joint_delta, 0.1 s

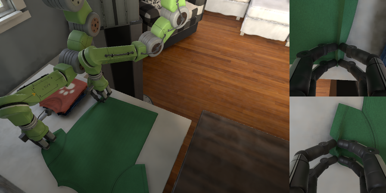R joints 39 -26 66 67 130 135 44, 363 -427 773, 0 0 -100, 68 73 0, 0, tips 18 -9 143, 18 7 142, -18 8 142, -18 -7 142. L joints -73 -21 61 68 129 136 -111, 192 -163 773, 0 0 -100, -67 -74 0, 0, tips 18 9 143, 18 -7 142, -18 -8 143, -18 8 143. Torso joints 647. Base. Camera 828 -142 1490, -61 20 -76, 31 95 0

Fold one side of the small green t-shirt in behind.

R497503494500503496506500t500515493i500479489m500478489r500521488 L503499496501503495500499t500483491i500523488m500524487r500476487 B500500500
